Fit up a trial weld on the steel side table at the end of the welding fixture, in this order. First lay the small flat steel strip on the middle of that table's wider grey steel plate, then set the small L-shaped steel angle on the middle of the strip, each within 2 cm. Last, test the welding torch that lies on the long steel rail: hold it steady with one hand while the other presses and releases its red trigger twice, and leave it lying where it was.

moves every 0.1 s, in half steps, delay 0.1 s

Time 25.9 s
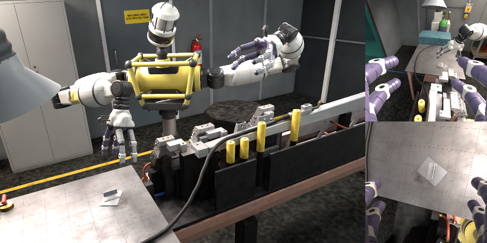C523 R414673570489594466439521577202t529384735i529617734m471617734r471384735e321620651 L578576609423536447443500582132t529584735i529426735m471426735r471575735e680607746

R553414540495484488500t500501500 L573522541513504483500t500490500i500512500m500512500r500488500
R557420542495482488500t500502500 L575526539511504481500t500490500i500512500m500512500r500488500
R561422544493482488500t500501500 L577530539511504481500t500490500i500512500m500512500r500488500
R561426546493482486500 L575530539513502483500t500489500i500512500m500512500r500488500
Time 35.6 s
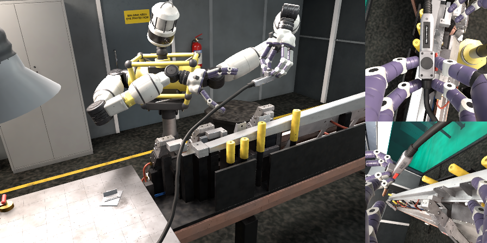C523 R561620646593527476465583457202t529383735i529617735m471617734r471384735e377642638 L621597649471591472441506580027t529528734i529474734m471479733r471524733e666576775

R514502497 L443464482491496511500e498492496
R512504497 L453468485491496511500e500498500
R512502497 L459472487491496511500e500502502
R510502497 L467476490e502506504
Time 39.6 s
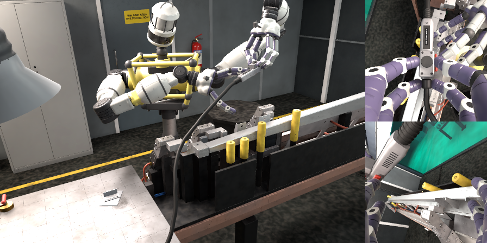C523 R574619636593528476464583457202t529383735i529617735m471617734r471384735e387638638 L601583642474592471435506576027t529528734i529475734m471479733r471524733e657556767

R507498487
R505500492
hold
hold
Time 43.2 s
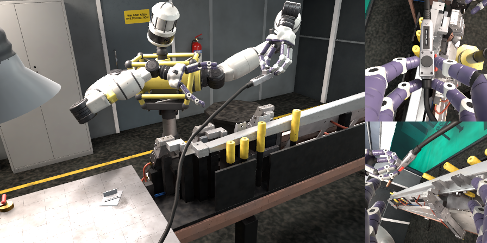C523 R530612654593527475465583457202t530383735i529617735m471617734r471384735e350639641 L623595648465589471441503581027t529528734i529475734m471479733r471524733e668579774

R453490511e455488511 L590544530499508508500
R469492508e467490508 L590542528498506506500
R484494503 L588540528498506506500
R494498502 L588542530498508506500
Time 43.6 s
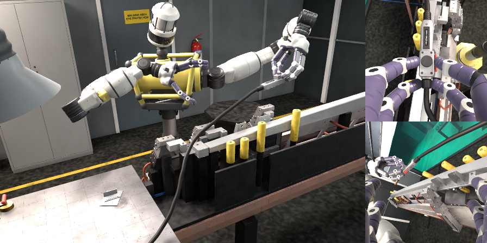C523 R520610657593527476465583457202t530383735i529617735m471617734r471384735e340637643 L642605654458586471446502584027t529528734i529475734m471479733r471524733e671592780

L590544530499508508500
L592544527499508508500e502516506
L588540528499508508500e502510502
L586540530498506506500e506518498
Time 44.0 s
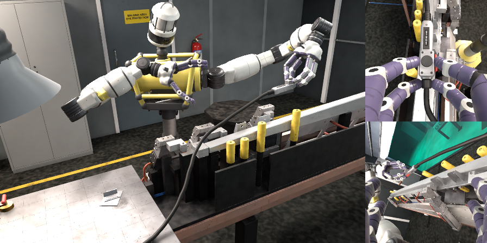C523 R519610657593528476464583457202t530383735i529617735m471617734r471384735e339637643 L661616659451583473452500588027t529528734i529475734m471479733r471524733e671599783

R498500500 L586546528498506506500
L582554526499506508500
L568564519498504506500
L553576512498504504500
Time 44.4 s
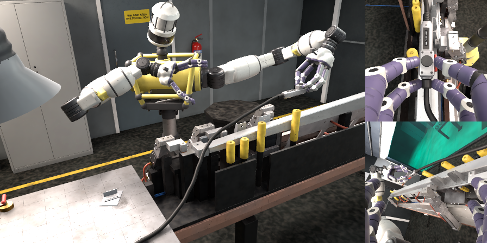C523 R519610657593528476464583457202t530383735i529617735m471617734r471384735e339637644 L679627665446581476456498590027t529527734i529474734m471479733r471524733e673604782

L537582507
L524578502
L514568499e500518506
L508556497e504532502
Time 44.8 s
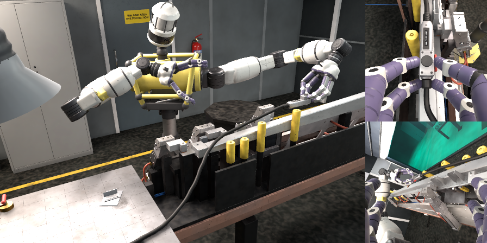C523 R519610657593528476464583457202t530383735i529617735m471617734r471384735e339637644 L687645666444580476458498591027t529527734i529475734m471479733r471524733e674609783

L504540498t500477490i500536482m500527489r500469487e504536502
L504526498e504526498
L500508500e502514498
Le502508498
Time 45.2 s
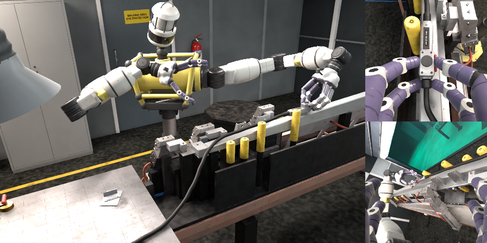C523 R519610657593528476464583457202t530383735i529617735m471617734r471384735e339637644 L689655665445580476458498591027t529527734i529475734m471479733r471524733e674615783

hold
L500496500
hold
L500496500500500502500
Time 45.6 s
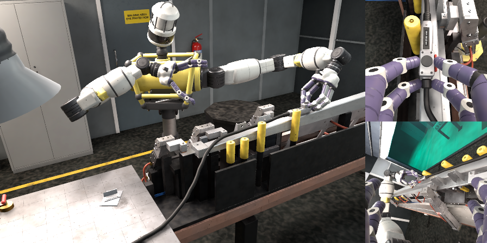C523 R519609657593528476464583457202t530383735i529617735m471617734r471384735e339637644 L689656665445580476458498591027t529527734i529475734m471479733r471524733e674615783

hold
L502496504500500500500
L504500506502500498500
L504502504
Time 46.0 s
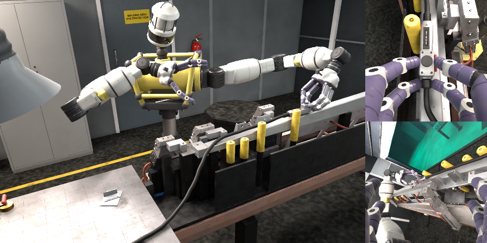C523 R519610657593528476464583457202t530383735i529617735m471617734r471384735e339637644 L689656665447581477458498591027t529527734i529475734m471479733r471524733e674615783

L502504502500500502500e500508500
L502504502500500502500e500510500
Le500506500
L500494500
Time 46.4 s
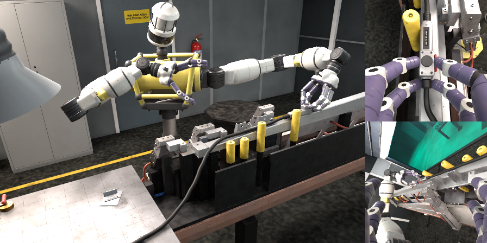C523 R519610657593528476464583457202t530383735i529617735m471617734r471384735e339637644 L690658666448583478458497591027t529527734i529475734m471479733r471524733e674615783

hold
L498500500500500500500t500479492i499532485m499525491r499472489
Lt500491497i500515494m500511497r500487496
L498498500500500500500t500501500i500499500m500499500r500501500
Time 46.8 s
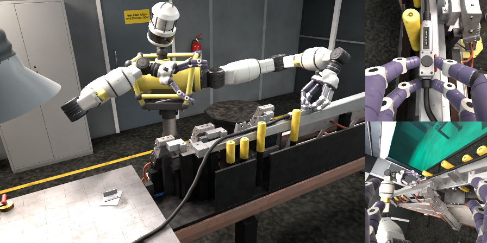C523 R519610657593528476464583457202t530383735i529617735m471617734r471384735e339637644 L689658666449583479458497591027t529527734i529475734m471479733r471524733e674615783

Lt500503500i500498500m500498500r500502500
L500500500t500504500i500496500m500496500r500504500
R500500500 Lt500510500i500489500m500484500r500512500
Li500489500m500484500r500513500
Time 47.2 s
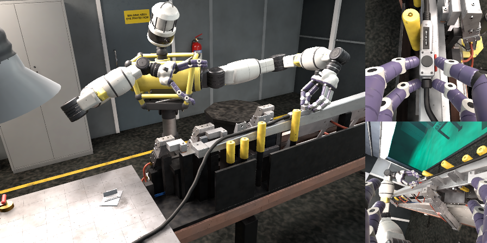C523 R519610657593528476464583457202t530383735i529617735m471617734r471384735e339637644 L689658666449583479458497591034t529531734i529472734m471476734r471527734e674615783

Lt500505500m500489500r500508500
L500500500
hold
hold
hold
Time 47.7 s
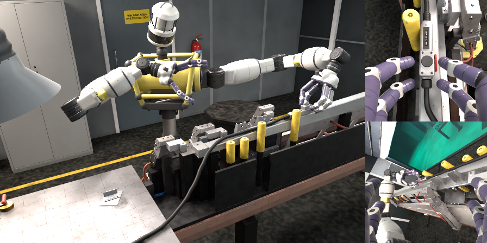C523 R519610657593528476464583457202t530383735i529617735m471617734r471384735e339637644 L689658666449583479458497591053t529539734i529461734m471461734r471539734e674615783

hold
hold
L502502500
hold
L500500500
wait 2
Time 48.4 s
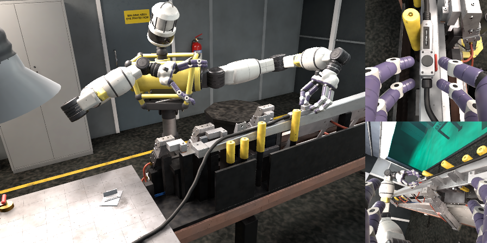C523 R519610657593528476464583457202t530383735i529617735m471617734r471384735e339637644 L690658666449583479458497591053t529539734i529461734m471461734r471539734e674615783

L500486500
L500468500
L496440502
L490418503e505492484
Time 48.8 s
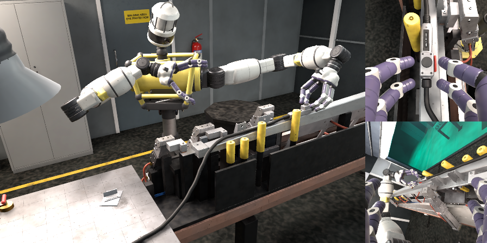C523 R519610657593528476464583457202t530383735i529617735m471617734r471384735e339637644 L689653666449583478458497591053t529539734i529461734m471461734r471539734e674615782

L480414507
L469420514
L461432519
L461444519
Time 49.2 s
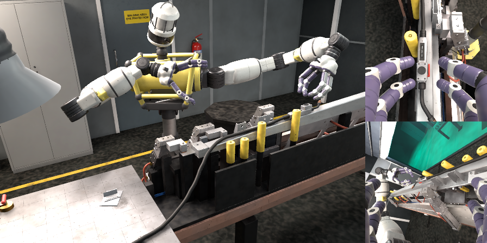C523 R519610657593528476464583457202t530383735i529617735m471617734r471384735e339637644 L685636668450584478457498590053t529539734i529461734m471461734r471539734e675612781

L469458516
L479472512
L486484507
L494494502
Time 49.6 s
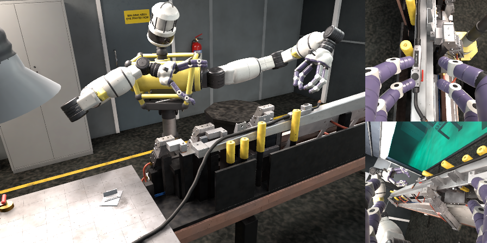C523 R519610657593528476464583457202t530383735i529617735m471617734r471384735e339637644 L679627672450584478457498590053t529539734i529461734m471461734r471539734e673610783

hold
hold
hold
hold
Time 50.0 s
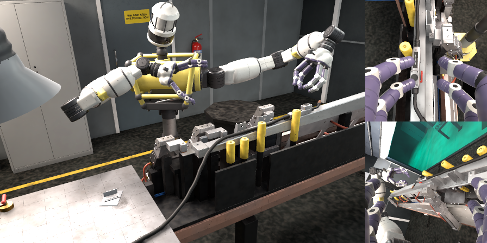C523 R519610657593528476464583457202t530383735i529617735m471617734r471384735e339637644 L678627672449583479458497591053t529539734i529461734m471461734r471539734e673610783

hold
L500500500
hold
hold
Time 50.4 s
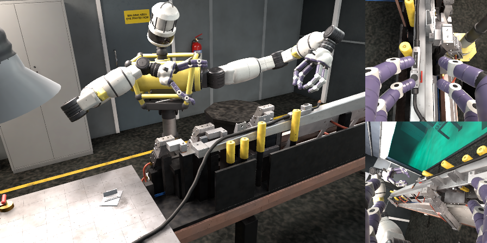C523 R519610657593528476464583457202t530383735i529617735m471617734r471384735e339637644 L678627672449583479458497591053t529539734i529461734m471461734r471539734e673610783

hold
hold
hold
